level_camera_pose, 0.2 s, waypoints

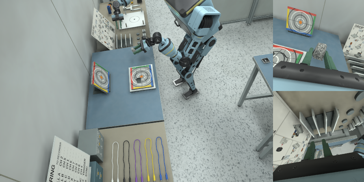R -362 1262 1688, 4 65 -76, 100 1 6, 24. L -192 1166 1237, -90 41 -11, -13 0 99, 36. Base. Camera 2158, -12 80 58, 99 15 0
R410815672504565424600501506024 L452791559410541489487500599036 B500500500

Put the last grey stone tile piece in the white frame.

R410811672504565424600501506024 L452791559410541489487500599026
